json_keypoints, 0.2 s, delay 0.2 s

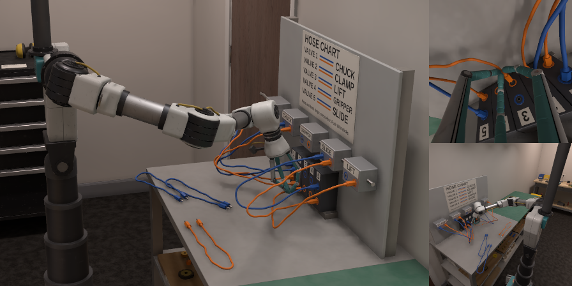R 740 -139 55, 31 -3 -95, 86 44 27, 3, tips 0 -5 198, 12 5 197, -5 3 198. Base. Camera -143 -2156 1025, 27 90 -34, 96 -29 1
{"arm": {"points": [702.9, -136.0, 168.7, 730.4, -144.1, 51.7, 749.9, -134.2, 57.8], "thumb": [0.0, -4.5, 198.4], "index": [11.8, 4.7, 197.2], "middle": [-5.0, 3.5, 198.1]}, "base": [0.0, 0.0, 0.000]}

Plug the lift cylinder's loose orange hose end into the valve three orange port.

{"arm": {"points": [709.6, -135.8, 168.7, 738.4, -143.2, 52.0, 755.5, -134.5, 57.4], "thumb": [0.0, -0.6, 197.3], "index": [-3.0, -1.9, 191.1], "middle": [-0.6, 0.4, 196.3]}, "base": [0.2, 0.1, 0.000]}
